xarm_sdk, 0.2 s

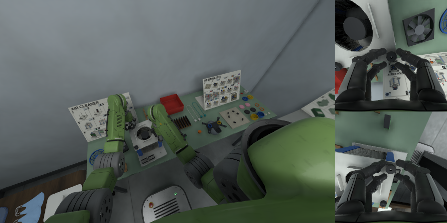R 448 -101 182, 0 0 -100, -95 -30 0, 20, tips 19 -18 146, 18 18 146, -18 17 147, -18 -18 147. L 592 76 182, 0 0 -100, 14 99 0, 20, tips 19 18 147, 18 -18 146, -18 -18 146, -18 18 146. Base. Head -21 52. Camera 105 -27 884, 58 -22 -79, -35 -94 0
right.set_servo_cartesian([447.8, -101.2, 182.0, 179.7, 0.0, -72.4])
right.set_gripper_position(135)
right.move_thumb(18.8, -17.9, 146.5)
right.move_index(18.4, 18.0, 146.4)
right.move_middle(-18.4, 17.4, 146.6)
right.move_ring(-18.4, -17.8, 146.7)
left.set_servo_cartesian([591.8, 75.9, 182.3, 179.9, 0.0, 171.7])
left.set_gripper_position(134)
left.move_thumb(18.7, 17.6, 146.7)
left.move_index(18.4, -18.3, 146.4)
left.move_middle(-18.4, -17.6, 146.4)
left.move_ring(-18.4, 17.7, 146.3)
base.move(0.0, 0.0, 0.0)
head.move(-20.6, 51.6)

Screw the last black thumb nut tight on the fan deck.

right.set_servo_cartesian([447.6, -100.7, 180.8, 179.9, 0.3, -43.0])
right.set_gripper_position(136)
right.move_thumb(18.7, -17.2, 146.7)
right.move_index(18.4, 18.5, 146.7)
right.move_middle(-18.4, 17.8, 146.7)
right.move_ring(-18.4, -18.1, 146.4)
left.set_servo_cartesian([592.4, 76.0, 180.3, 179.8, 0.0, 201.5])
left.set_gripper_position(135)
left.move_thumb(18.7, 17.2, 146.9)
left.move_index(18.4, -18.1, 146.2)
left.move_middle(-18.4, -17.2, 146.4)
left.move_ring(-18.4, 17.1, 146.5)
base.move(0.1, 0.0, 0.0)
head.move(-20.5, 51.6)
